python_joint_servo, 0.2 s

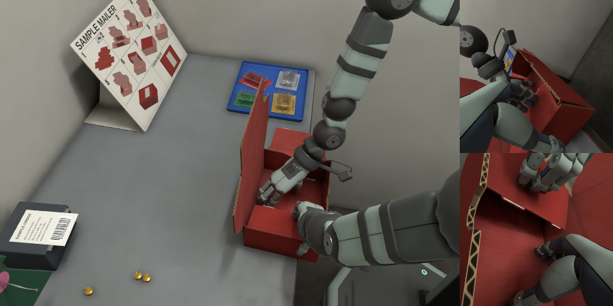R joints 105 -10 17 98 -2 27 -36, 483 -6 773, 8 -7 -99, 73 68 1, 74, tips 11 -4 105, 17 82 106, 3 83 105, -11 86 102. L joints 114 26 15 111 -14 -5 -112, 431 120 834, 21 -1 -98, 3 100 0, 67, tips 13 -1 106, 18 -81 105, 3 -80 105, -11 -79 102. Torso joints 747. Base. Camera 508 538 1504, 13 -67 -73, -98 -21 2
right.servo_j([1.834, -0.168, 0.290, 1.705, -0.043, 0.476, -0.633])
right.gripper.move(0.074)
right.move_thumb(0.011, -0.004, 0.105)
right.move_index(0.017, 0.082, 0.106)
right.move_middle(0.003, 0.083, 0.105)
right.move_ring(-0.011, 0.086, 0.102)
left.servo_j([1.995, 0.449, 0.269, 1.939, -0.249, -0.095, -1.949])
left.gripper.move(0.067)
left.move_thumb(0.013, -0.001, 0.106)
left.move_index(0.018, -0.081, 0.105)
left.move_middle(0.003, -0.080, 0.105)
left.move_ring(-0.011, -0.079, 0.102)
torso.move(0.747)
base.move(0.000, 0.000, 0.000)

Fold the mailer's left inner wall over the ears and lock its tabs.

right.servo_j([1.808, -0.167, 0.279, 1.690, -0.050, 0.473, -0.643])
right.gripper.move(0.077)
right.move_thumb(0.013, -0.005, 0.104)
right.move_index(0.017, 0.085, 0.105)
right.move_middle(0.003, 0.085, 0.105)
left.servo_j([1.981, 0.437, 0.277, 1.929, -0.248, -0.087, -1.944])
left.gripper.move(0.056)
left.move_thumb(0.013, -0.007, 0.104)
left.move_index(0.018, -0.073, 0.105)
left.move_middle(0.003, -0.074, 0.105)
left.move_ring(-0.011, -0.073, 0.102)
